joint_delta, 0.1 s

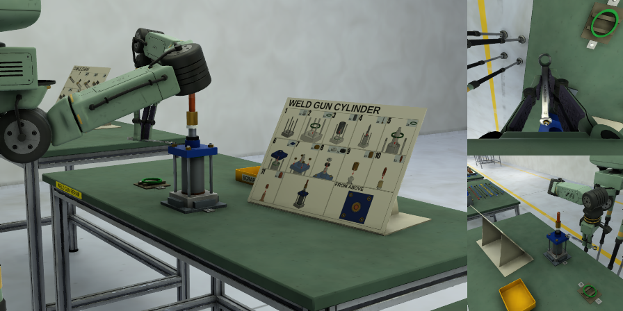R joints 23 109 -79 100 -59 105 -22, 601 220 171, -18 -10 -98, 95 23 -20, 12. Torso joints 570. Base. Camera -196 -1355 408, 56 81 -17, 82 -57 0

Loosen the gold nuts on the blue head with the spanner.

R506501504513498495506488 B500500500
